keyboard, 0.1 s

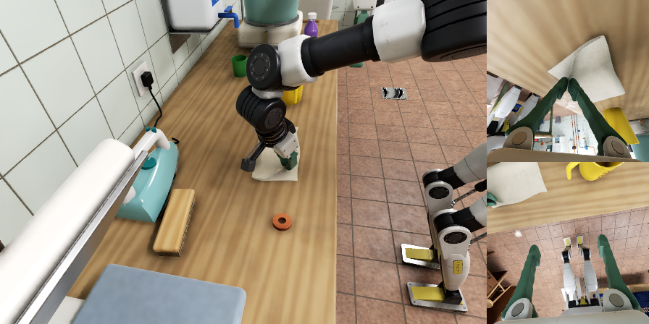R 279 347 823, 0 100 0, 22 0 97, 124. L 82 537 602, 28 89 36, -60 -13 79, 2. Camera 567, -4 66 75, 100 7 0

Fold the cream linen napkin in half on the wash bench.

L> z34
